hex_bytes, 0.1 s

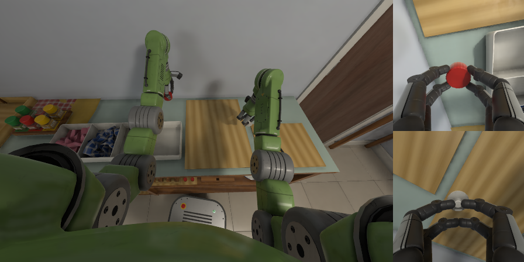R 263 558 420, -1 100 2, -83 0 -55, 8, tips 18 -12 130, 18 12 130, -18 6 127, -18 -6 128. L -162 501 561, -5 100 0, -16 -1 -99, 31, tips 19 23 146, 18 -24 146, -18 -22 146, -18 23 145. Base. Head 9 57. Camera 661, 0 84 54, 100 0 0

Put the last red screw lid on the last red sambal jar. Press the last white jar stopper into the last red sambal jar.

6D78807BC7EC7F56EFFFF8008008008008008008008008008008008006E97D97E07E67F7633DE4800800800800800800800800800800800800800800800800800
